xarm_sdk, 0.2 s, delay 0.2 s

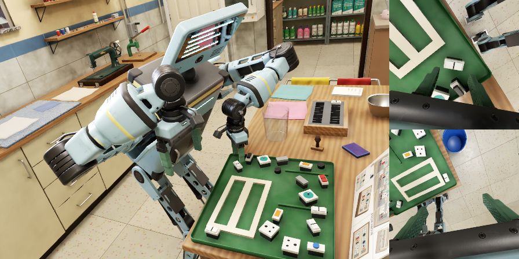R 380 -359 337, 0 0 -100, 0 -100 0, 110. L 302 25 76, -1 0 -100, -79 61 0, 58. Base. Camera 828 -805 757, -58 66 -48, 79 59 -16
right.set_servo_cartesian([380.0, -359.5, 337.1, 179.9, 0.1, 0.0])
right.set_gripper_position(850)
left.set_servo_cartesian([301.9, 24.8, 76.1, 179.9, -0.3, -127.9])
left.set_gripper_position(446)
base.move(0.0, 0.0, 0.0)

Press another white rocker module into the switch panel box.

right.set_servo_cartesian([380.0, -359.2, 337.1, 179.9, 0.1, 0.0])
left.set_servo_cartesian([295.4, 16.8, 69.3, 180.1, -0.5, -125.7])
base.move(-0.1, 0.0, 0.0)
